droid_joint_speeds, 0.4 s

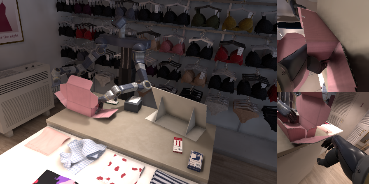R joints 54 46 -52 65 87 -64 -44, 594 -260 57, 11 45 -89, 82 46 33, 49, tips 15 18 124, 21 80 125, 4 83 125, -13 80 122, -28 82 109. L joints 40 45 -69 73 68 -39 -92, 645 118 24, 73 4 -68, -5 100 0, 0, tips 16 -31 122, 20 -44 123, 4 -45 124, -12 -46 122, -28 -49 110. Torso joints 609. Base. Camera 1716 939 820, -84 -36 -41, -42 90 7

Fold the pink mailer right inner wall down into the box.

[-0.25, 0.09, 0.18, -0.16, 0.40, -0.29, -0.80, 0.51, 0.001, 0.003, 0.000, 0.000, -0.002, 0.000, 0.000, -0.003, 0.000, 0.000, 0.005, 0.000, 0.000, 0.005, 0.000, 0.00, 0.00, 0.00, 0.00, 0.00, 0.00, 0.00, 1.00, 0.000, 0.000, 0.000, 0.000, 0.000, 0.000, 0.001, 0.002, 0.000, 0.000, 0.000, 0.000, 0.000, 0.000, 0.000, 0.000, 0.000, 0.000, 0.000]
